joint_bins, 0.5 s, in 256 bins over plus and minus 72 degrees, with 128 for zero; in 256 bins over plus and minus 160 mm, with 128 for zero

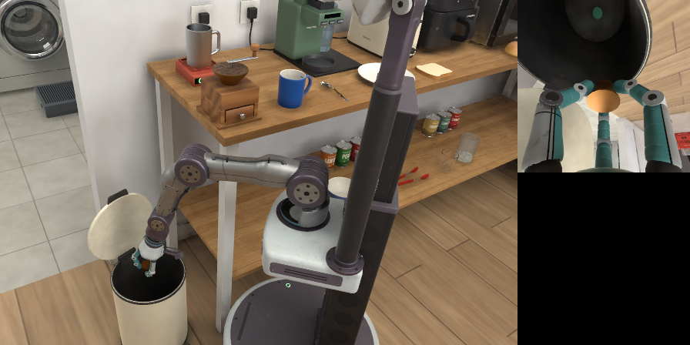R joints -3 84 78 2 -66, 521 26 428, 28 1 -96, 33 94 11, 26, tips 0 -21 122, 18 10 122, -15 9 122. Torso joints 400. Camera 27 941 1530, 14 -80 -58, -97 -22 7

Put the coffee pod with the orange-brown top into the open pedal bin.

133 161 79 143 129 23 128 128 128 128 128 128 127 128 129 128
